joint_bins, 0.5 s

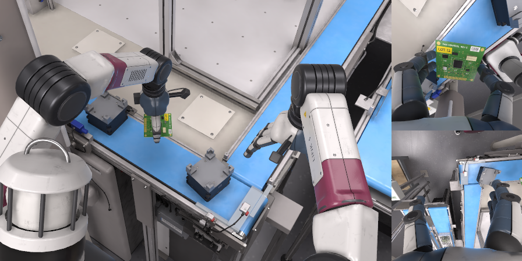R joints 152 26 51 77 138 97 126, 530 -205 371, 0 0 -100, 0 100 0, 126, tips 0 -75 145, 23 74 147, 0 74 147, -23 74 147. L joints 147 -10 -1 86 10 -54 41, 591 181 142, 2 1 -100, -75 -66 -2, 81, tips 0 51 145, 23 -46 147, 0 -47 147, -23 -91 139. Torso joints 205. Camera 22 -271 1088, 52 29 -80, 55 -83 6

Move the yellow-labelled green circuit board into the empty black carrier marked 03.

128 128 128 128 128 128 128 255 128 128 128 128 128 128 128 128 128 128 128 128 124 116 157 113 116 121 95 132 128 128 128 128 128 128 128 128 128 128 128 128 128
